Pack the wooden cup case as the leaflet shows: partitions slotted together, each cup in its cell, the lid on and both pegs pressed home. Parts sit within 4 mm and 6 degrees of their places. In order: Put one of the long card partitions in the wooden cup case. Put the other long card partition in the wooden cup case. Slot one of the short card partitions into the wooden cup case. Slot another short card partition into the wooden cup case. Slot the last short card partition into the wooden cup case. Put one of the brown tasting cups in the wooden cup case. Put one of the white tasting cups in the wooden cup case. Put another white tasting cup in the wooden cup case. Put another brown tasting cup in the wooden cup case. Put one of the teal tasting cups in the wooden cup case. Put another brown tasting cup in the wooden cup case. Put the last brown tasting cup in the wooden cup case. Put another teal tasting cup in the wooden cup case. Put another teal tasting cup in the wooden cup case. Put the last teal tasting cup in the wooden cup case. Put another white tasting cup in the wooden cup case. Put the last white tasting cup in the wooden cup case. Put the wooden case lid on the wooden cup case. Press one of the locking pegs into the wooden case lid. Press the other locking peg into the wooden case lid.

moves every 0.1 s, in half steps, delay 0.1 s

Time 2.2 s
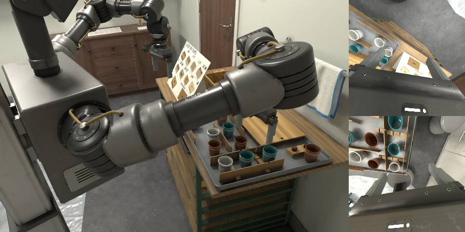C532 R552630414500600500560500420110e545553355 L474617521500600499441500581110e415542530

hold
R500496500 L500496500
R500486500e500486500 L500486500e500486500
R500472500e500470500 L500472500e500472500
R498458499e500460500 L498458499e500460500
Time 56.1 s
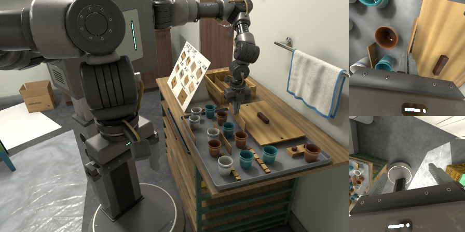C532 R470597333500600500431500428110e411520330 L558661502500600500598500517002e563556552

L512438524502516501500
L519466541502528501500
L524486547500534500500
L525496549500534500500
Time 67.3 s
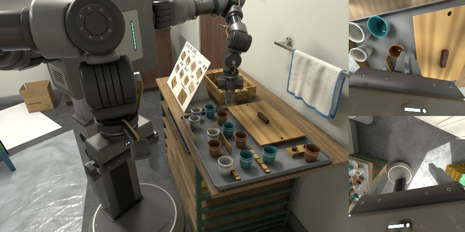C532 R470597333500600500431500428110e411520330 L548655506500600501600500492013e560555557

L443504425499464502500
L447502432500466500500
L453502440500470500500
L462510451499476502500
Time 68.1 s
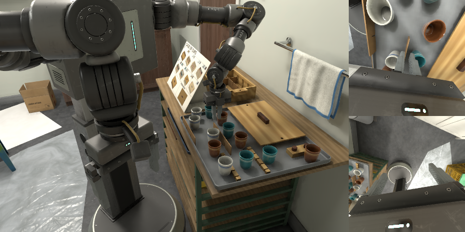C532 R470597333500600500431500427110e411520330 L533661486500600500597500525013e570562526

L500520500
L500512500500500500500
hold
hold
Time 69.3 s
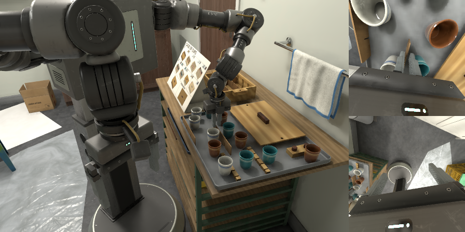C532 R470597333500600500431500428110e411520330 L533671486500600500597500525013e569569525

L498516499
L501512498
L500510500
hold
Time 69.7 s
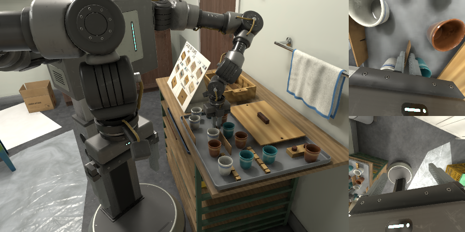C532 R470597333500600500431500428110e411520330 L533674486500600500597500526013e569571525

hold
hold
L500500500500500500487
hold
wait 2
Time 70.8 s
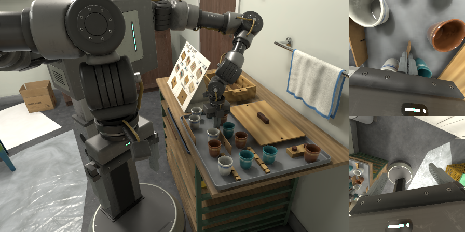C532 R470597333500600500431500428110e411520330 L533674486500600500597500525002e569571525

L499444502
L499426502
L505420506502504501500e508440509
L522438525502514501500
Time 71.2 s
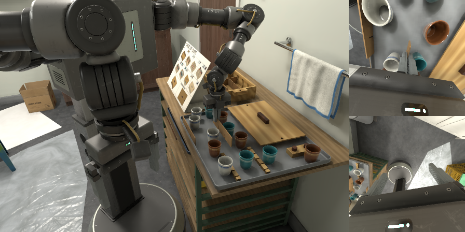C532 R470597333500600500431500428110e411520330 L533661487500600500597500526002e570563527

L543460546500526500500
L555482560500532500500
L560496566500532500500
L556500565500532500500
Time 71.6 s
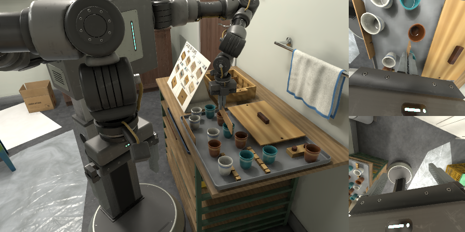C532 R470597333500600500431500428110e411520330 L541652495499600500600501509002e566555543

L553500560501534498500
L556500558501534498500
L555500560500534500500
L557500563500534500500
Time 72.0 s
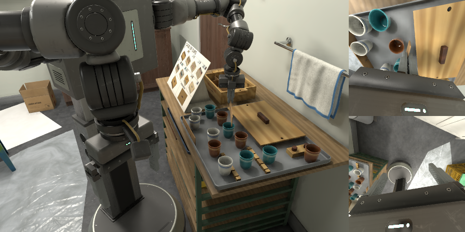C532 R470597333500600500431500428110e411520330 L553652508499600500599501484002e557554562

L557502563501534498500
L557502563501534498500
L554502564501534498500
L550498569500534500500
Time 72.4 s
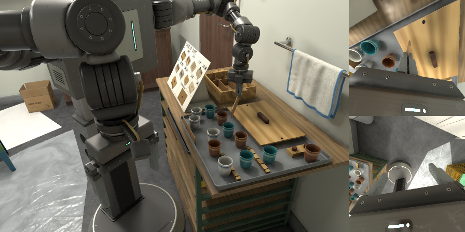C532 R470597333500600500431500428110e411520330 L565652522499600500592501460002e549553573

L546496576500534500500
L541498581501534498500
L534500581501532498500e466506530
L525502585502530499500e466510530
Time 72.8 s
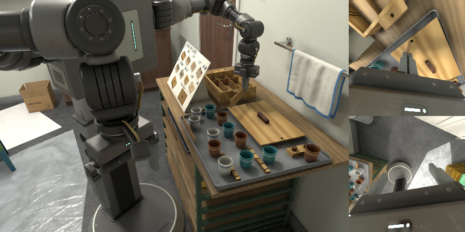C532 R470597333500600500431500428110e411520330 L576652538500600500578500438002e543553580

L516500588500530500500
L509498590500528500500
L504498591501526498500
L500498590501524498500
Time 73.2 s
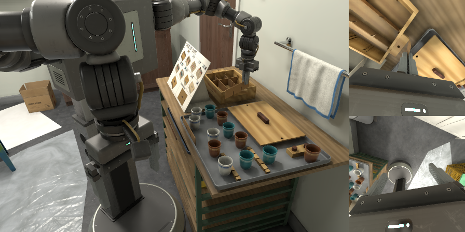C532 R470597333500600500431500427110e411520330 L580652557499600500563500422002e535554586

L499498589500524500500e467502521
L499498587502526501500
L501502588502526501500
L502502584501522498500
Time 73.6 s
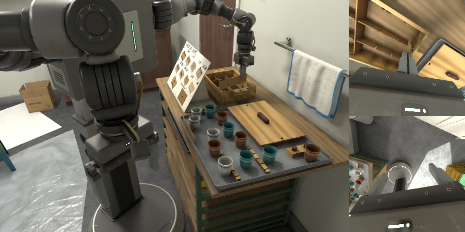C532 R470597333500600500431500428110e411520330 L580651576500600500547500412002e528554591

L503500576501520498500
L502500565500518500500
L500502556502516501500
L501504546502512499500
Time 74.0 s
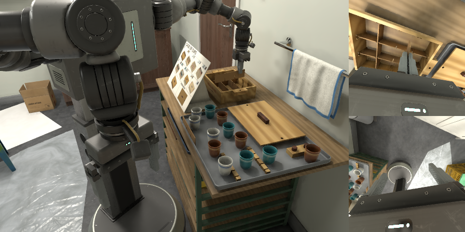C532 R470597333500600500431500428110e411520330 L580652593500600500533500406002e527552592

L502506536501510498500
L502510521500506500500
L502514509
hold
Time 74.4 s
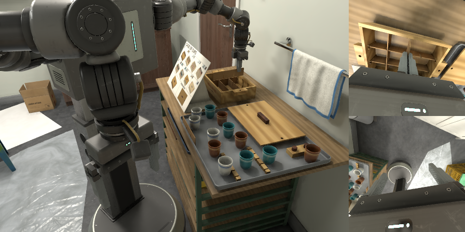C532 R470597333500600500431500428110e411520330 L580653601500600500526500403002e528552591

L500502500
hold
hold
L500502500
L499508498
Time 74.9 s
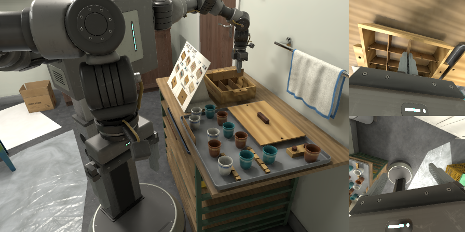C532 R470597333500600500431500428110e411520330 L580655601500600501526500403002e529552591

L499510498
L500510500
L500510500
L498510499
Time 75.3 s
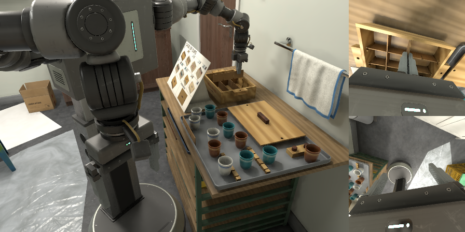C532 R470597333500600500431500428110e411520330 L580657601500600501526500403002e529553590

L498510499e500510500
L500510500
L500512500
L498512499
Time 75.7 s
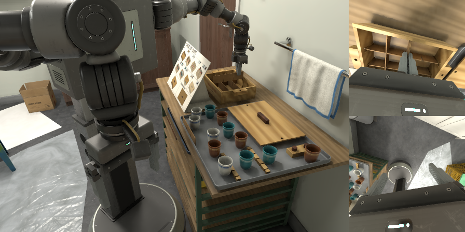C532 R470597333500600500431500428110e411520330 L580659601500600501526500403002e530554590

L498510499
L500510500
L500510500
L500510500
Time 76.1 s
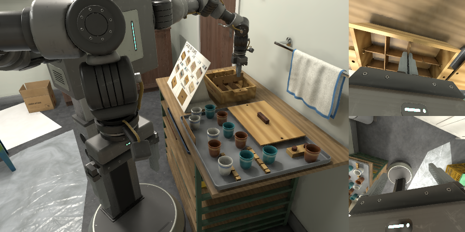C532 R470597333500600500431500428110e411520330 L580661601500600500526500403002e531555589

L500512500
L500512500
L499512502
L499510502
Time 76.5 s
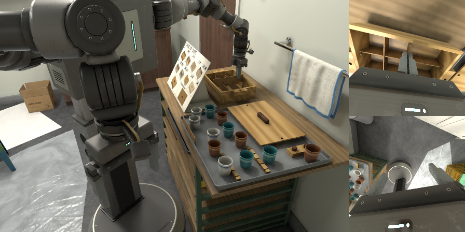C532 R470597333500600500431500428110e411520330 L580664601500600500526500403002e532555588

L500510500e511496493
L498512499e514492489
L498512499
L498510499
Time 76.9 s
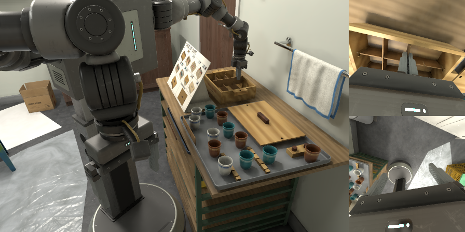C532 R470597333500600500431500428110e411520330 L580666601500600500526500403002e535555586

L498512499
L498512501
L498512501e511498491
L498510501e514496489
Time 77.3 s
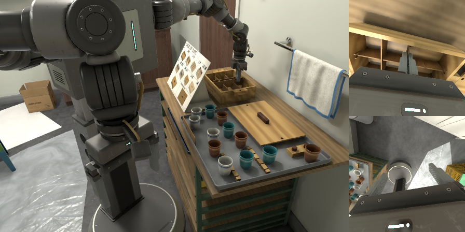C532 R470597333500600500431500428110e411520330 L580669601500600500526500403002e536555585

L498512501
L498512499
L500498500
hold
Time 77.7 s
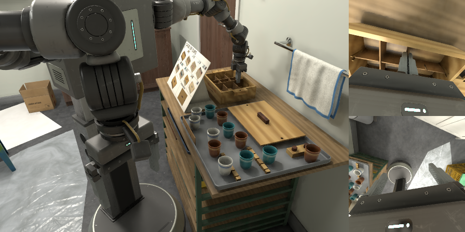C532 R470597333500600500431500428110e411520330 L580671601500600500526500403002e539555583

hold
hold
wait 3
L499500502
L499504502
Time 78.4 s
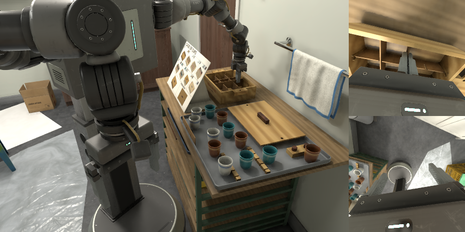C532 R470597333500600500431500428110e411520330 L580670601500600500526500403002e538555583

L499506502
L499506502
L499506502
L498508501
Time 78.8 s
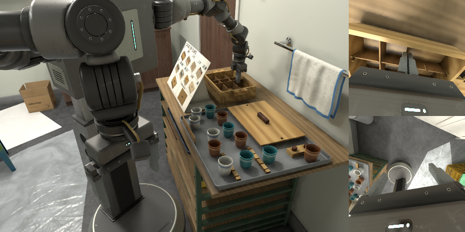C532 R470597333500600500431500428110e411520330 L580671601500600500526500403002e539555583

L498508501
L499506502
L499506502
hold
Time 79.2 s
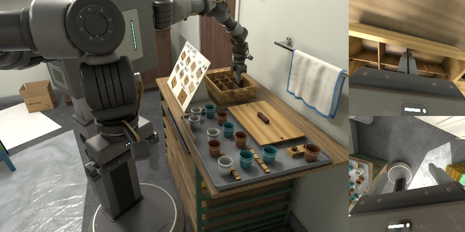C532 R470597333500600500431500428110e411520330 L580673601500600500526500403002e541555581

hold
L499502502
hold
hold
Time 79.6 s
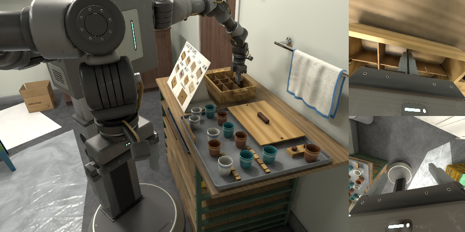C532 R470597333500600500431500428110e411520330 L580673601500600500526500403002e541556581

L498500501500500500514
L498500501500500500512
hold
hold
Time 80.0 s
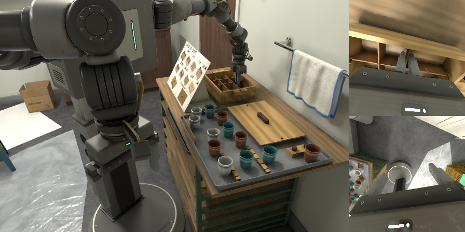C532 R470597333500600500431500427110e411520330 L580674601500600500526500403016e541556581

hold
hold
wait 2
R500496500 L500496500
R500482500e500484500 L501482498e502482499
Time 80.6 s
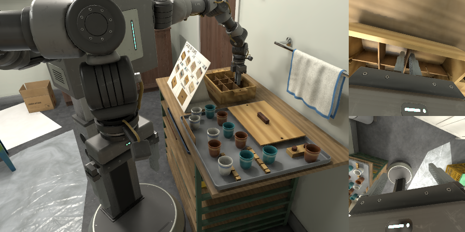C532 R470597333500600500431500427110e411520330 L580674601500600500526500403014e541556581

R500466500e500466500 L501466498e502466499
R498452499e500454500 L500452500e497456503
R498448499e499452502 L500446500e491452508
R500452500e499456502 L498452499e494456505
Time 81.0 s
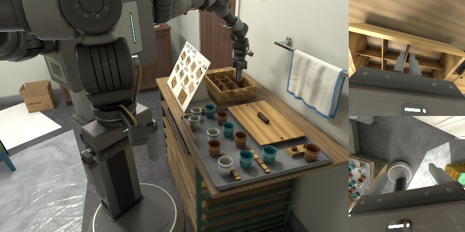C532 R470588333500600500431500427110e411513330 L580665601500600500526500403014e541549581

R500462500e500462500 L498462501e500462500
R500466500e500462500 L502464499e502464499
R500472500e501466498 L501470498e508466494
R500484500e501480498 L498484499e511476491
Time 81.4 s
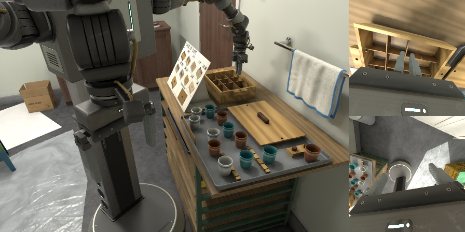C532 R470580333500600500431500428110e411504330 L580657601500600500526500403014e540540582

hold
hold
hold
hold
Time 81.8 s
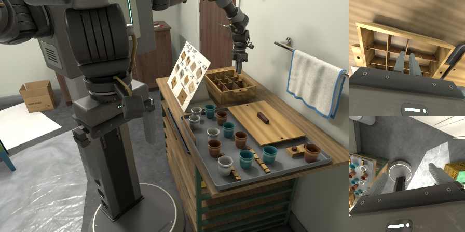C532 R470579333500600500431500428110e411502330 L580656601500600500526500403014e542537581

L500498487500502500500
L496498472500506500500
L494500457500508500500
L494498444500510500500
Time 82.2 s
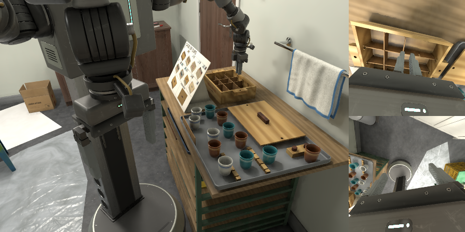C532 R470579333500600500431500428110e411502330 L580656597500600500523500403014e541537581

L492496429500514500500e501484502
L489496417500518500500
L487500411500518500500
L488500407500518500500
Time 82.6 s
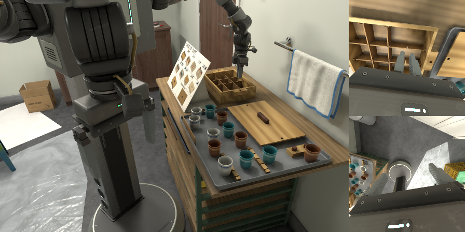C532 R470579333500600500431500428110e411501330 L578655581501600501512500401014e540534582

L487498409499518502500
L489498409499518502500
L489498409500518500500
L485498410498520499500
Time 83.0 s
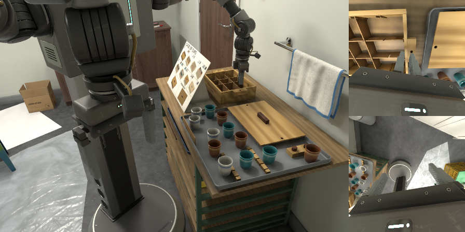C532 R470579333500600500431500428110e411501330 L575655561500600501498501400014e543535580

L478498412498522499500
L471498416500524500500
L464498416500524500500
L460500417499526502500
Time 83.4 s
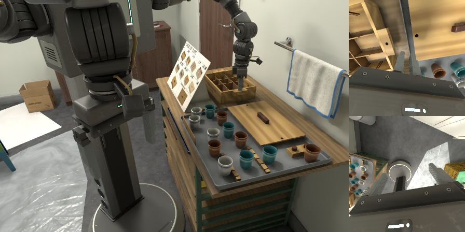C532 R470579333500600500431500428110e411501330 L570655542501600500481501402014e547537575

L455500420499528502500
L451500425500530500500
L444502427500532500500
L441502430500532500500
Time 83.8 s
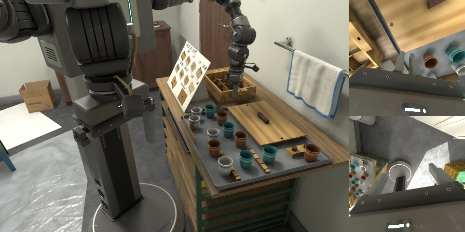C532 R470579333500600500431500428110e411501330 L560655525501600500460501408014e552540569

L440502434500532500500
L440502434500534500500
L438504436499534502500
L435504437499532502500
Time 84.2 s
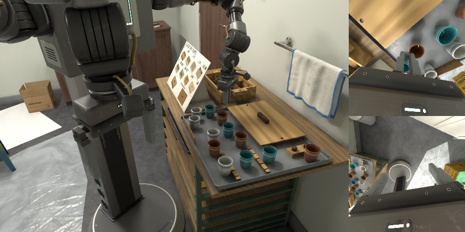C532 R470579333500600500431500428110e411501330 L547655510501600500439501421014e558545559

L432502440500532500500
L432500442500534500500
L427502449500534500500e525538409
L422504454500532500500e519540399
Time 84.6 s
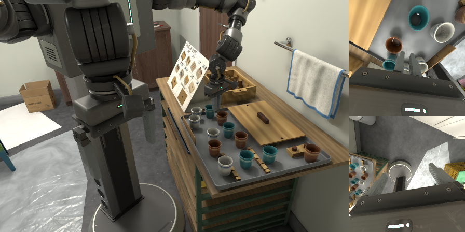C532 R470579333500600500431500428110e411501330 L532656498501600500421500439014e564553543

L421502458500532500500e510544395
L417502463500532500500e502548388
L421504472500528500500e494550386
L430506477500524500500e487548390
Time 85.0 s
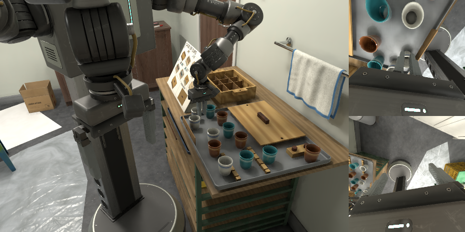C532 R470579333500600500431500428110e411501330 L513657489501600499408501461014e566565514

L438512484502522501500
L451518490502518501500
L471526493500510500500
L486532498
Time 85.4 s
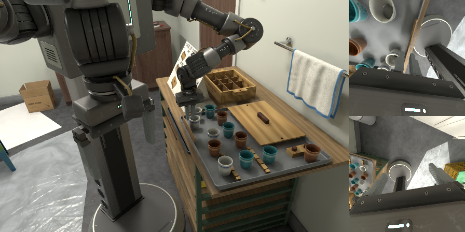C532 R470579333500600500431500427110e411502330 L503660486501600500404501473014e562572500

L496528501
L500520500
L501510498
L500502500
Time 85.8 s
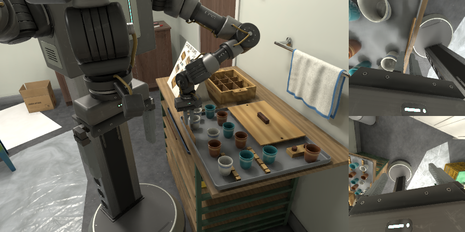C532 R470579333500600500431500427110e411502330 L502665486501600500404501474014e560577502

hold
hold
L500508500
L500516500
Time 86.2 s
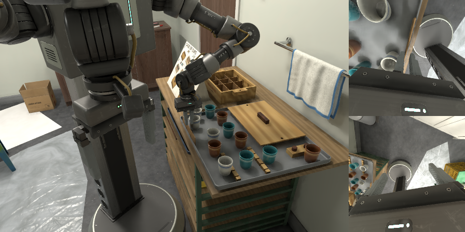C532 R470579333500600500431500428110e411502330 L502666485501600500404501474014e560577503

L500526500
L500530500
L501530502
L502524501
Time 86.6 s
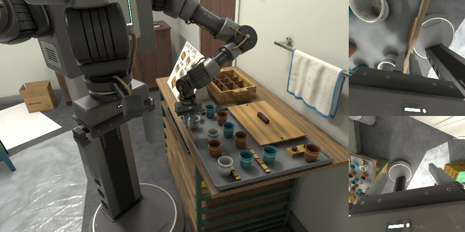C532 R470579333500600500431500428110e411502330 L502671486501600500404501474014e559580506

L500518500
L500512500
L500506500
hold
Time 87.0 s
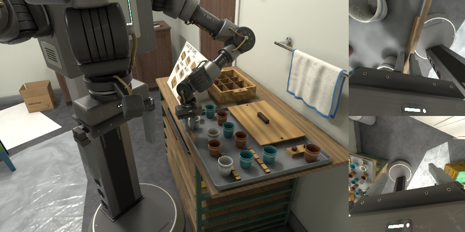C532 R470579333500600500431500428110e411502330 L502675486501600500404501474014e558582509

hold
hold
L500500500500500500486
hold
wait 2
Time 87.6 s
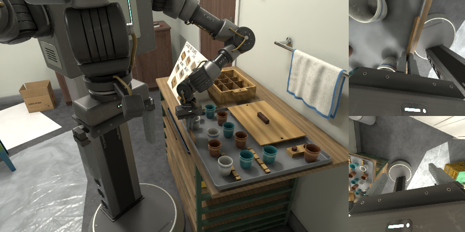C532 R470579333500600500431500428110e411502330 L502675486501600500404501474003e557582509

hold
hold
L499488502
L500472500
L498456499
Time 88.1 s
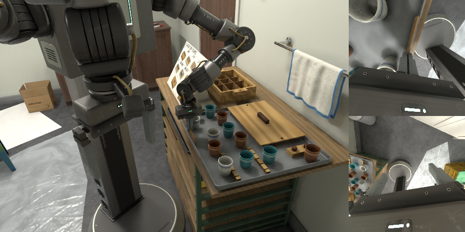C532 R470579333500600500431500428110e411502330 L502674486501600499404501474002e558582509

L498442499e514470452
L502428501e518456439
L512422503502498501500e522446446
L540442512502488501500
